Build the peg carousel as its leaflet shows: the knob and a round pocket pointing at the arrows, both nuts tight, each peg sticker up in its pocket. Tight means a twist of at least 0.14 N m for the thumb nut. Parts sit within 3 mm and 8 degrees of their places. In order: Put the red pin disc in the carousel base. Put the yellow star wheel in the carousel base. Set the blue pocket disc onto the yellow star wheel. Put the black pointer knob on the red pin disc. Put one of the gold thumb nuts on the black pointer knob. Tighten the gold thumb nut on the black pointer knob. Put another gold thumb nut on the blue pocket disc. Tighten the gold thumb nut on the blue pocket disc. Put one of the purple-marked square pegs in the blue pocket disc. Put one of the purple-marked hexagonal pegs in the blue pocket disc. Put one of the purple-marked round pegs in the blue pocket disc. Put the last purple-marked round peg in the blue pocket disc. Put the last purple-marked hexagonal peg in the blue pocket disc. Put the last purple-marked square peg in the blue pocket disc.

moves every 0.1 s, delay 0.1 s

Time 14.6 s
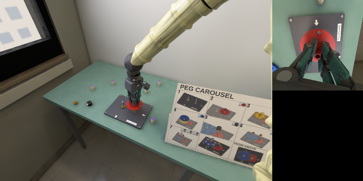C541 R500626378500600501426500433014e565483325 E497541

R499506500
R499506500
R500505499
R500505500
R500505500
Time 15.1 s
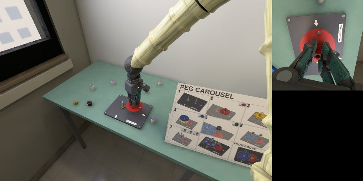C541 R500629378500600501426500433014e564484326 E497541

R500505500
R500505500
R499505500
R499506500
R500506500
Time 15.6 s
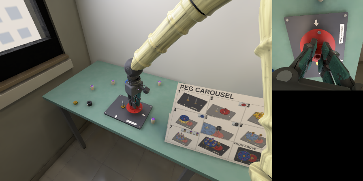C541 R500633378500600501426500433014e563486328 E497541

R500505500
R500505500
R500505500
R499505500e494501502
R499505500e494501502
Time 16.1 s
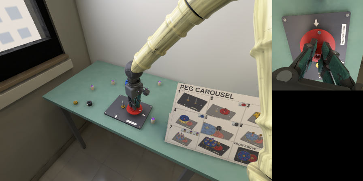C541 R500636378500600500426500433014e561487330 E497541

R500505500e496502502
R500506500
R500505500
R500505500
R500505500
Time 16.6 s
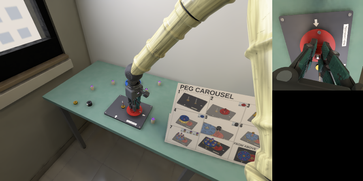C541 R500639378500600501426500433014e560488331 E497541

R499506500
R499506500
R500505500
R500504500
hold
